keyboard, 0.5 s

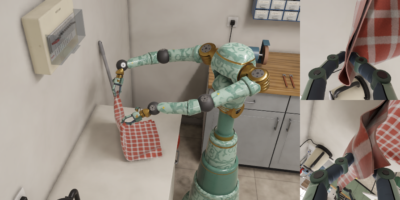R -203 1022 1484, -22 77 -60, 77 51 39, 0, tips 0 0 96, 0 9 99. L -139 1021 1238, -89 46 -8, 46 89 3, 0, tips 0 4 98, 0 -7 100. Camera 2169, 0 58 81, 100 1 0

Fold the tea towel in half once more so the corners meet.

R> d39 f69 s1 q1 L> d26 f69 s3 i2 e3 l10
